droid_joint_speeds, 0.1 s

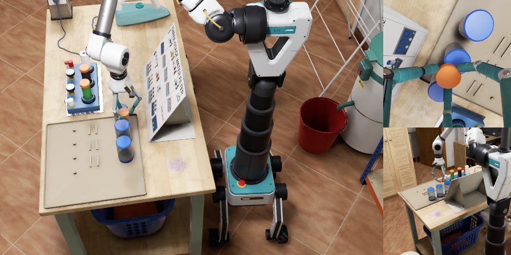R joints 32 138 -80 120 -64 43 -119, 135 -564 1025, 0 0 -100, 7 -100 0, 37, tips 0 -21 199, 21 12 199, -24 15 199. Torso joints 453. Base. Camera 1321 -378 2414, -62 4 -78, 5 100 1

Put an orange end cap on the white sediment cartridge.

[0.34, 0.25, -0.58, -0.40, 0.28, 0.13, -0.29, 0.88, 0.000, 0.000, 0.000, 0.000, 0.000, 0.000, 0.000, 0.000, 0.000, 0.000, 0.000, 0.000, 0.00]
